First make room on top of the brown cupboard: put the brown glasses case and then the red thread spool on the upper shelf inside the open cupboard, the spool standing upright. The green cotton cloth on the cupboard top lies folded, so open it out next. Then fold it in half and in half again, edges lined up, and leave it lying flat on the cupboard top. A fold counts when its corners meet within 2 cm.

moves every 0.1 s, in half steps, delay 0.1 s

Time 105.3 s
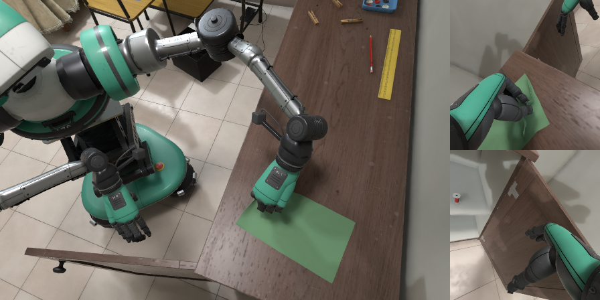C561 R421689302500600500543500410096t515488623i521606624m504606625r487607622l472604602e343616278 L509661303500600499564501577000t515462626i516448626m507456572r490460564l479461557e487613392

Lm500500497r500500497
Lm500500497
Lm500500497r500499498l500499499
L500498500
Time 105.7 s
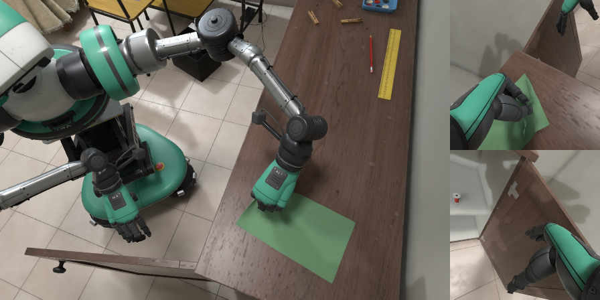C561 R421689302500600499543500410096t515488623i521606624m504606625r487607622l472604602e343616278 L509661303500600499564501577000t515463626i516448626m507456567r490460560l479460554e487613392

L501486498
L500470496500498500500r500499499
L503456492500490500500
L506450487500482500500
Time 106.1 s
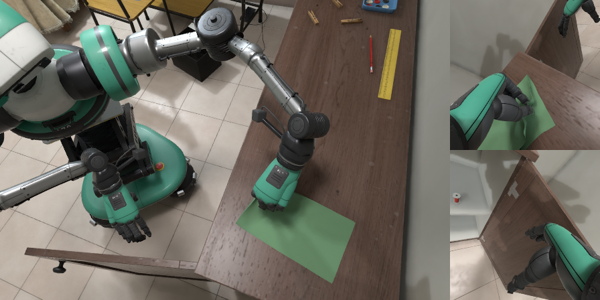C561 R422689302500600500543500410096t515488623i521606624m504606625r487607622l472604602e343616278 L509656302500600500562501578000t515463626i516448626m507456566r490459560l479459554e487612391

L509448479500476500500
L511450476500472500500
L510458480500476500500
L506470487500482500500
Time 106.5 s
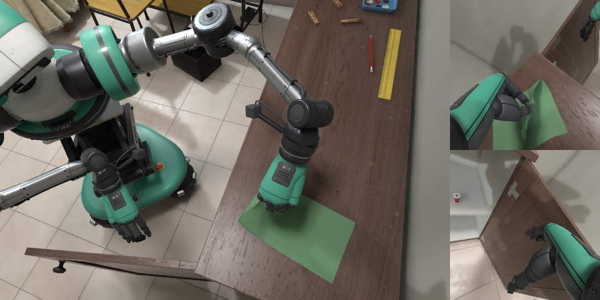C561 R421689302500600500543500410096t515488623i521606624m504606625r487607622l472604602e343616278 L512646298500600500547500588000t515463626i516448626m507456566r490458559l479459554e486608390

L502484494
hold
hold
hold
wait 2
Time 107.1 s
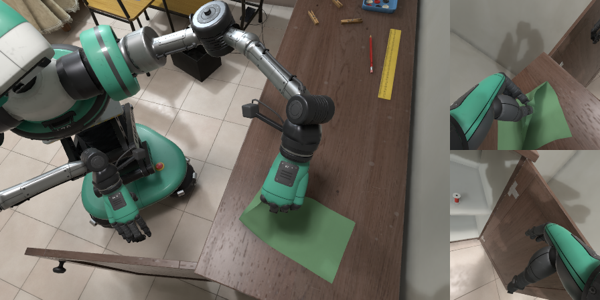C561 R421689302500600500543500410096t515488623i521606624m504606625r487607622l472604602e343616278 L512643296500600500542500591000t515462626i516448626m507456566r490458559l479459554e485606389

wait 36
L504492491500492500500
L507482481500484500500
L509472470500478500500
L512466460500472500500
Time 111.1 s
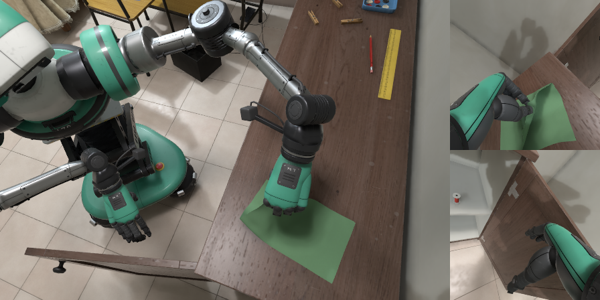C561 R421689302500600499543500410096t515488623i521606624m504606625r487607622l472604602e343616278 L514640292500600500532500595000t514462626i516448626m507456566r490458559l479459554e484604386

L510464452500466500500
L509466446500464500500
L505470441499464497500
L498478437499464497500
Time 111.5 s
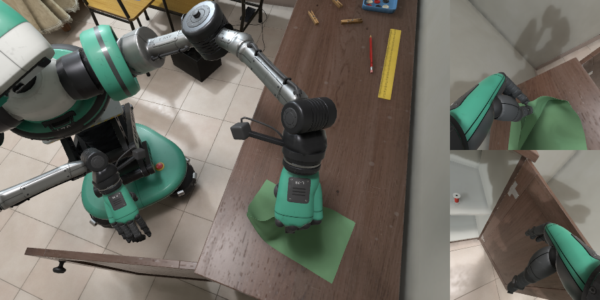C561 R421689302500600499543500410096t515488623i521606624m504606625r487607622l472604602e343616278 L515633281500600500507500600000t514462626i516448626m507456566r490458559l479459554e480598377

L492486431498464499500
L487496428500464500500
L484508425500466500500
L484520425498466499500e478510438
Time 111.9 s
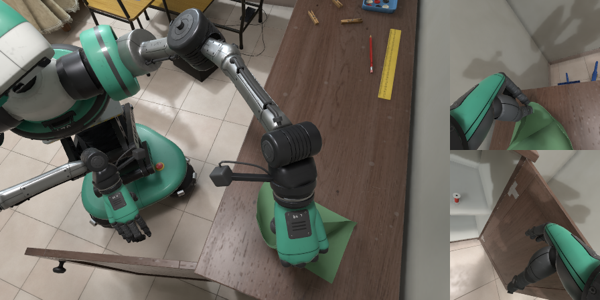C561 R421689302500600499543500410096t515488623i521606624m504606625r487607622l472604602e343616278 L514631267500600501483499599000t514462626i516448626m507456566r490458559l479459554e476596367

L484532433498470499500e484522444
L484542440500474500500e489540450
L487550449500480500500e498552458
Re500498500 L490560460498484499500e505564470
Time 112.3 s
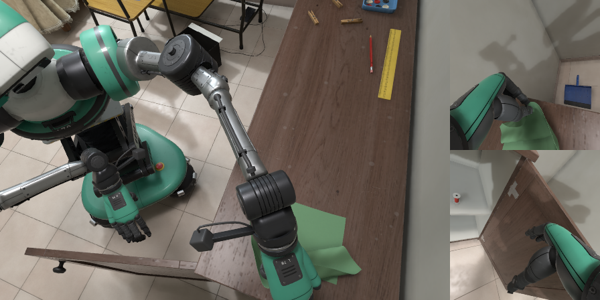C561 R421689302500600499543500410096t515488623i521606624m504606625r487607622l472604602e343616278 L510639253499600500463499593000t514462626i516448626m507456566r490458559l479459554e472600355

L492562471498490499500e507556481
L495560482e506542490
L496550488e504530493
L495540492e505522496
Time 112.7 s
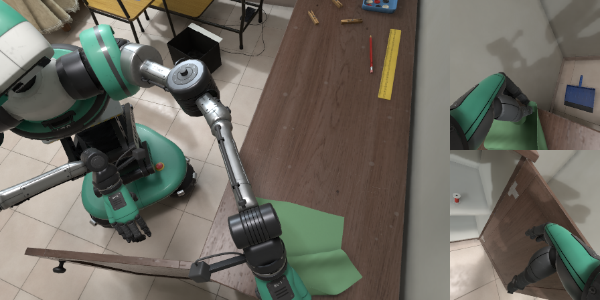C561 R422689302500600500543500410096t515488623i521606624m504606625r487607622l472604602e343616278 L509653247500600500457500590000t514462626i516448626m507456566r490458559l479459554e473613349

L498522496e503514499
hold
hold
hold
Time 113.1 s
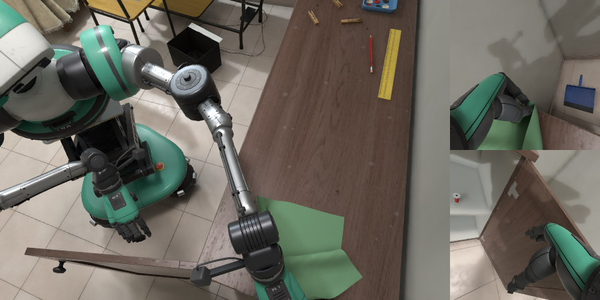C561 R421689302500600500543500410096t515488623i521606624m504606625r487607622l472604602e343616278 L508656246500600500457500590000t514462626i516448626m507456566r490458559l479459554e473615349

hold
hold
hold
hold
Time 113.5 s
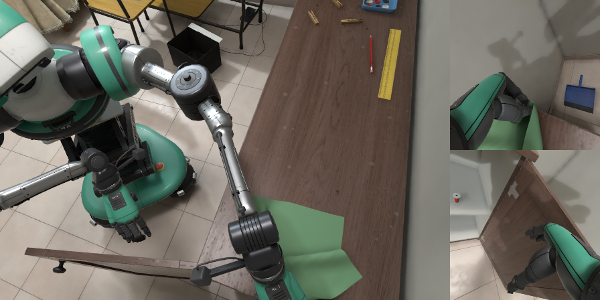C561 R421689302500600500543500410096t515488623i521606624m504606625r487607622l472604602e343616278 L508656246500600500457500590000t514462626i516448626m507456566r490458559l479459554e473615349

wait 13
L484496506501504498500
L466494512501510498500
L454490516500514500500
L448490519500516500500
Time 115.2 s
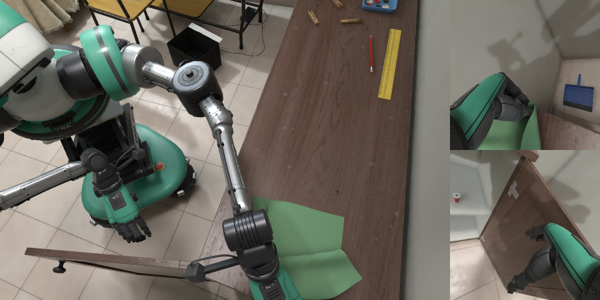C561 R421689302500600500543500410096t515488623i521606624m504606625r487607622l472604602e343616278 L505655247501600500460500592000t514462626i516448626m507456566r490458559l479459554e475614352

L443496518502516501500
L443502515502516501500
L444510514500516500500
L446514513500516500500
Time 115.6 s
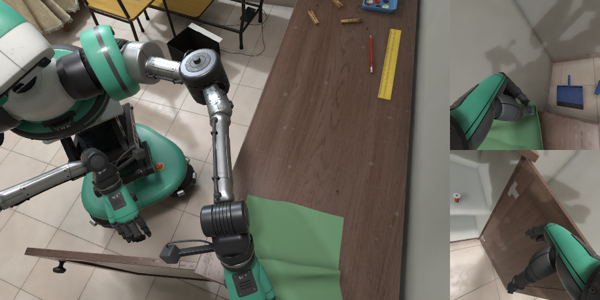C561 R421689302500600500543500410096t515488623i521606624m504606625r487607622l472604602e343616278 L493655251501600500472500596000t514462626i516448626m507456566r490458559l479459554e479613359

L455514511501514503500
L466510509501510503500
L481506504
hold
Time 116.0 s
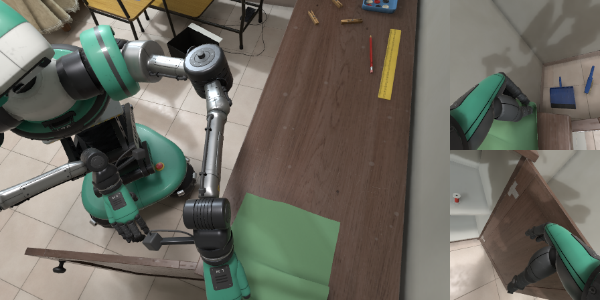C561 R421689302500600500543500410096t515488623i521606624m504606625r487607622l472604602e343616278 L483658254501600500482500598000t514462626i516448626m507456566r490458559l479459554e481613362

hold
hold
hold
hold
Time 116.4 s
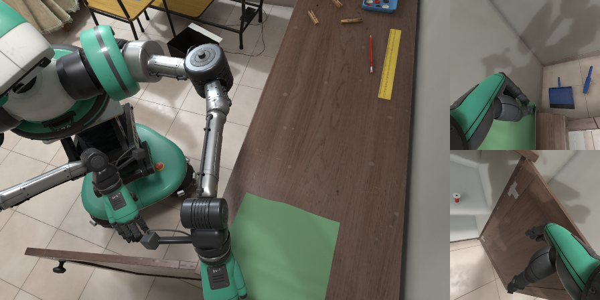C561 R421689302500600500543500410096t515488623i521606624m504606625r487607622l472604602e343616278 L483658254500600500482500598000t514462626i516448626m507456566r490458559l479459554e481613362

hold
L505502518500502500500
L512506534
L515506543
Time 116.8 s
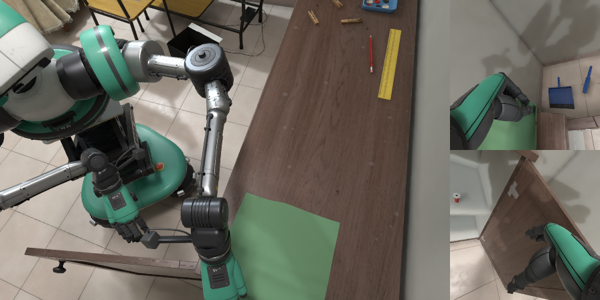C561 R421689302500600500543500410096t515488623i521606624m504606625r487607622l472604602e343616278 L483658255500600500482500598000t514462626i516448626m507456566r490458559l479459554e481613364

L516504546
L515502547
L515502547
L514502545e512514541
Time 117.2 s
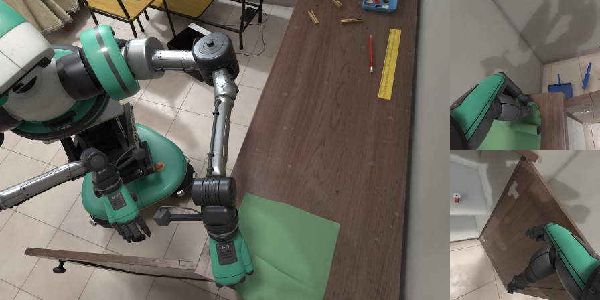C561 R421689302500600500543500410096t515488623i521606624m504606625r487607622l472604602e343616278 L486660265500600500482500598000t514462626i516448626m507456566r490458559l479459554e485614374

L512502536
L506502520
hold
L499500502
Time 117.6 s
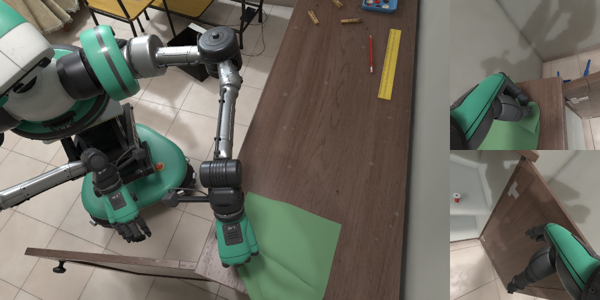C561 R422689302500600500543500410096t515488623i521606624m504606625r487607622l472604602e343616278 L489660272500600500482500598000t514462626i516448626m507456566r490458559l479459554e487616381

hold
hold
hold
L493496488
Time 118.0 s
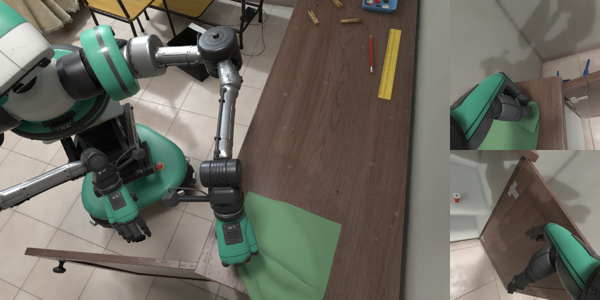C561 R421689302500600500543500410096t515488623i521606624m504606625r487607622l472604602e343616278 L489660272500600500482500598000t514462626i516448626m507456566r490458559l479459554e487616381

L489492476
L484492469499500502500
L483494468
L486496470
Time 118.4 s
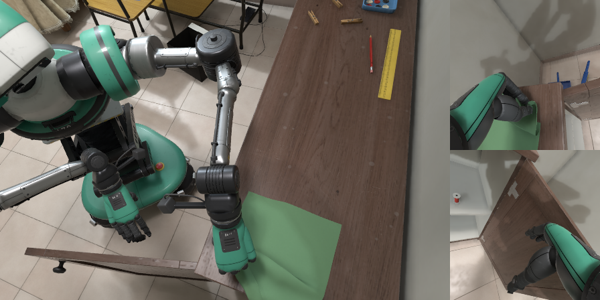C561 R421689302500600499543500410096t515488623i521606624m504606625r487607622l472604602e343616278 L486659267499600500483500598000t514462626i516448626m507456566r490458559l479459554e485615375

L487498475
L493500486
hold
hold
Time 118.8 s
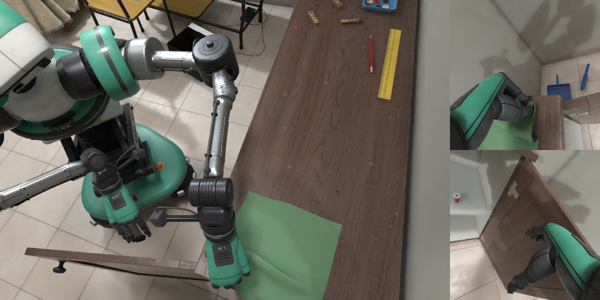C561 R421689302500600500543500410096t515488623i521606624m504606625r487607622l472604602e343616278 L484659263499600500482500598000t514462626i516448626m507456566r490458559l479459554e484614371

hold
hold
hold
L500498500
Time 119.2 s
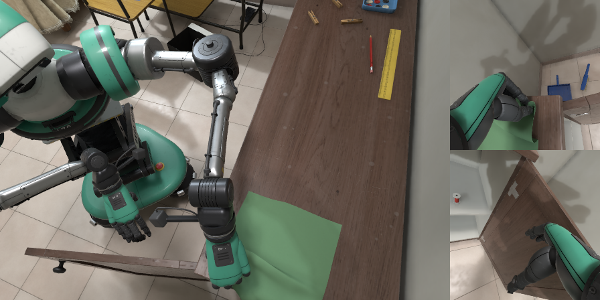C561 R421689302500600500543500410096t515488623i521606624m504606625r487607622l472604602e343616278 L484659263499600500482500598000t514462626i516448626m507456566r490458559l479459554e484614372

hold
hold
hold
Lt501489497i501509497
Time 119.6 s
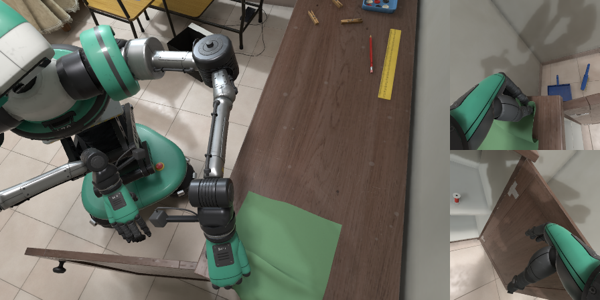C561 R421689302500600500543500410096t515488623i521606624m504606625r487607622l472604602e343616278 L484659263499600500482500598000t514462626i516448626m507456566r490458559l479459554e484614371

Lt501495498i501503499m500500502r500500501l501501501
Lt501505499i499492500m500500506r500502503l500500503
Lt500510499i498485500m500500506r500503504l500501505
Lt500512499i498481500m500500506r500502504
Lt500508500i499490500m500500502r500500502l500501503
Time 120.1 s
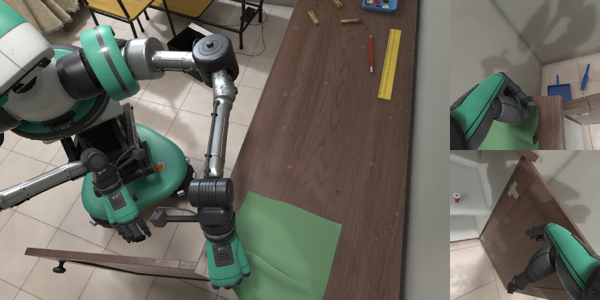C561 R421689302500600500543500410096t515488623i521606624m504606625r487607622l472604602e343616278 L484659263499600500482500598002t515466625i516442626m507457571r490460562l479460557e484614371

Lm499500501r500499501
Lr500499501
hold
Lr500499501
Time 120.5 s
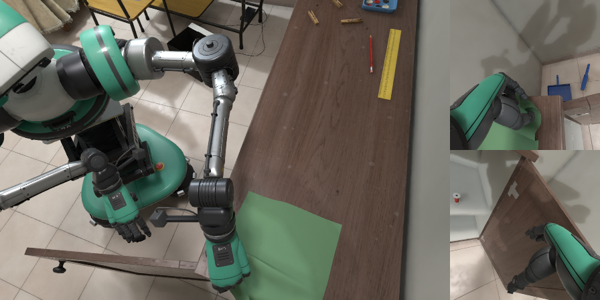C561 R421689302500600500543500410096t515488623i521606624m504606625r487607622l472604602e343616278 L484659263499600500482500598015t515474625i515432626m506457574r490460565l478461560e484614371

hold
hold
L502478501500494500500
L507458504501488498500t500501500i500499500
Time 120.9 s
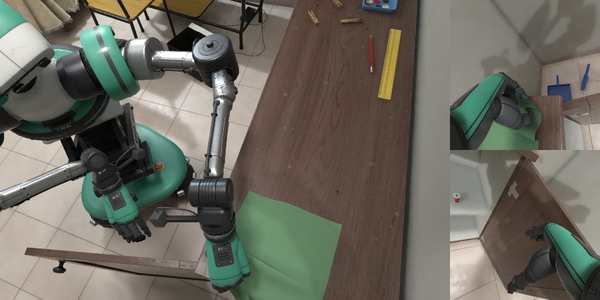C561 R421689302500600500543500410096t515488623i521606624m504606625r487607622l472604602e343616278 L484659263499600500482500598015t515474625i515432626m506457574r490460566l478461560e484614371

L516450512501480498500t500507500i500493500
L528454520500474500500t500512500i500487500
L541470529500468500500t500516500i500484500
L551486535500464500500t500517500i500483500e508500522
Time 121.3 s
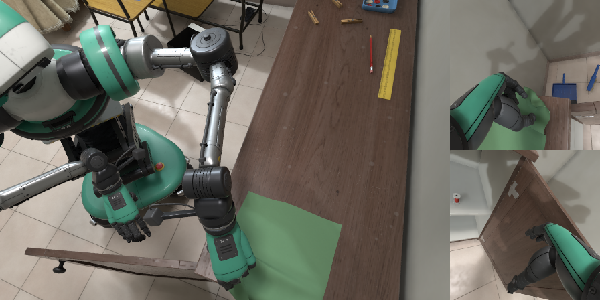C561 R421689302500600500543500410096t515488623i521606624m504606625r487607622l472604602e343616278 L488649265500600500469500595024t515480625i515426626m506457574r490459566l478461560e484610373

L554494537500464500500t500518499i500483499
L554496537500466500500t500517499i500486499
L553498539501464498500t500512499i500491499
L553500539501464498500i500494500
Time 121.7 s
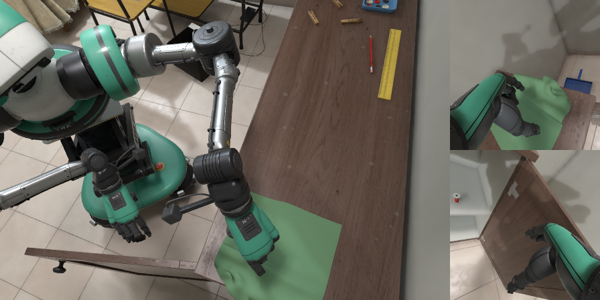C561 R422689302500600500543500410096t515488623i521606624m504606625r487607622l472604602e343616278 L500647273500600500445500583057t515502624i515404625m506457574r490459566l478461560e485610378

L552504541502464501500
L551506540500464500500
L550510541501464498500
L548512543501466498500
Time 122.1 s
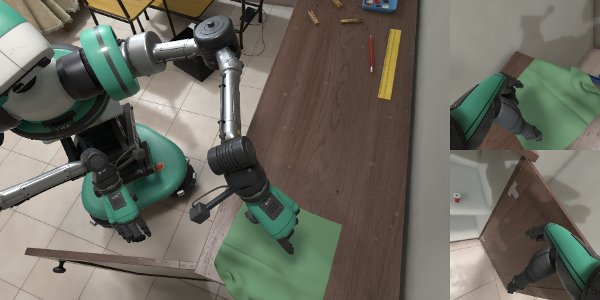C561 R421689302500600500543500410096t515488623i521606624m504606625r487607622l472604602e343616278 L511648281500600500424500565066t515509624i515398625m506457574r490459566l478461560e486610383

L548512540500466500500e505512510
L543512537500468500500
L534510529501476498500
L521504518501484498500
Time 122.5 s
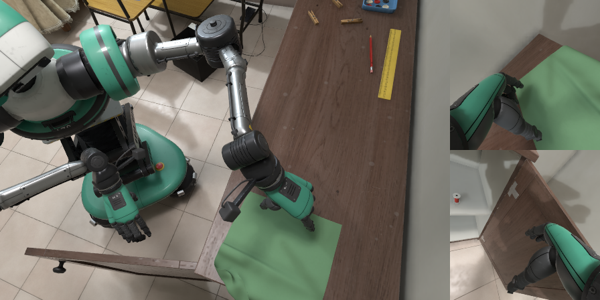C561 R421689302500600500543500410096t515488623i521606624m504606625r487607622l472604602e343616278 L521651290500600500410500543066t515509624i515398625m506457574r490459566l478461560e486612386

L508502510
L502500504500498500500
hold
hold
